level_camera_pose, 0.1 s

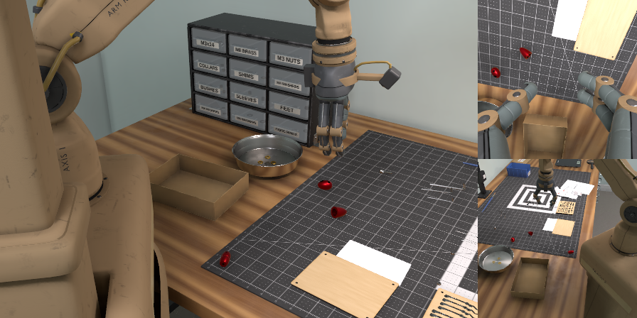R 145 340 699, 11 99 0, -38 4 -92, 38, tips 0 -26 122, 10 26 123, -10 26 123. Camera 536, -1 47 88, 100 1 0
R536585425511599500462504408038t500500500i500500500m500500500

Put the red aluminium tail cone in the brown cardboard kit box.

R538590429512599501474504404038
